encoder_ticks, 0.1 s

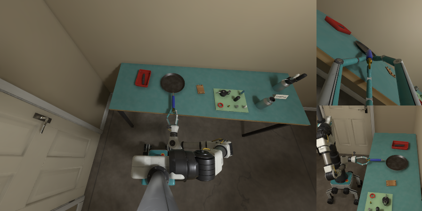R joints 22 46 -95 111 -72 -87 -165, 452 -135 902, 100 -3 0, -3 -99 17, 24, tips 0 -19 200, 16 9 199, -16 9 200. Torso joints 402. Base. Camera 46 -7 1904, 41 1 -91, 1 -100 0
2293,2577,971,3316,1225,1056,171,24,0,-19,200,16,9,199,-16,9,200,402,0,0,2048

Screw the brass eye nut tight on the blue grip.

2292,2577,971,3317,1226,1057,177,17,0,-13,200,12,7,199,-12,6,200,402,0,0,2048
